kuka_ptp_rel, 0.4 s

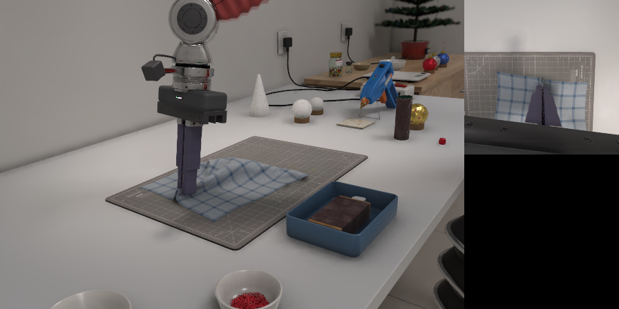R joints 4 58 59 7 56 -44, 788 -27 25, 13 9 -99, 59 -80 0, 2. Camera 770 669 314, -9 -94 -32, -99 11 -5

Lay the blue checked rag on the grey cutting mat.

PTP_REL {A1 -2.63, A2 2.94, A3 -5.06, A4 1.04, A5 1.89, A6 -4.39}
GRIP(0.1)
